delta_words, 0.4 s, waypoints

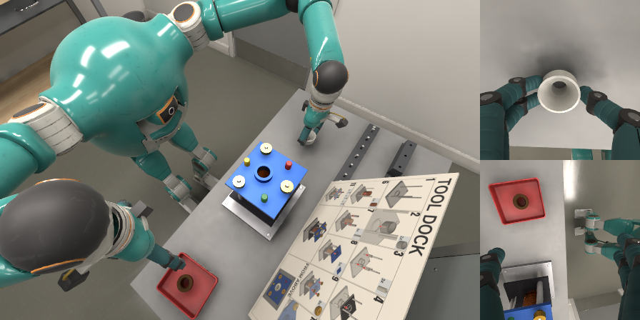R -189 407 64, -13 99 11, -78 -17 61, 126, tips 0 -76 145, 12 74 146, -12 74 147. L 184 598 396, 0 100 0, -61 0 -79, 40, tips 0 29 145, 12 -28 147, -12 -28 147. Base. Camera 634, -5 88 47, 100 6 0

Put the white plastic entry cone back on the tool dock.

R right 0t500500500i500500500m500500500 L up 16 close 16t500471489i500522493m500521493 B500500500
